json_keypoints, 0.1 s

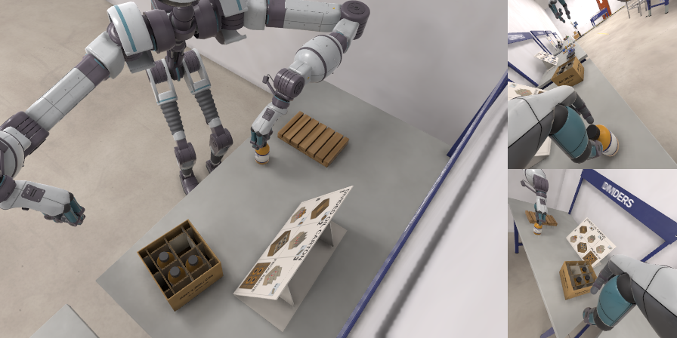R 710 -551 355, -1 0 -100, 56 83 -1, 18, tips 22 31 153, 23 85 155, 9 54 92. L 542 114 117, 0 0 -100, -43 90 1, 24, tips 22 -27 153, 23 -89 155, 9 -55 93. Base. Camera 1317 -330 1213, -51 27 -82, 46 89 1
{"right": {"points": [710.9, -550.8, 474.9, 699.8, -566.8, 355.1, 720.9, -535.5, 354.8], "thumb": [21.9, 31.4, 152.7], "index": [22.7, 85.1, 154.8], "middle": [9.0, 54.0, 92.4]}, "left": {"points": [542.2, 113.8, 237.0, 532.3, 134.3, 117.1, 551.1, 94.3, 116.9], "thumb": [21.5, -27.2, 153.2], "index": [22.5, -89.0, 154.8], "middle": [8.9, -54.6, 92.8]}, "base": [0.0, 0.0, 0.000]}

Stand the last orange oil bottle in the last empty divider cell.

{"right": {"points": [711.0, -550.7, 474.9, 699.9, -566.6, 355.0, 720.8, -535.6, 354.8], "thumb": [21.8, 31.6, 152.8], "index": [22.7, 84.6, 154.8], "middle": [8.9, 54.0, 92.2]}, "left": {"points": [542.3, 113.8, 237.1, 533.9, 131.1, 117.2, 549.7, 97.5, 117.0], "thumb": [21.5, -33.2, 153.2], "index": [22.5, -84.0, 154.8], "middle": [8.9, -54.8, 92.8]}}
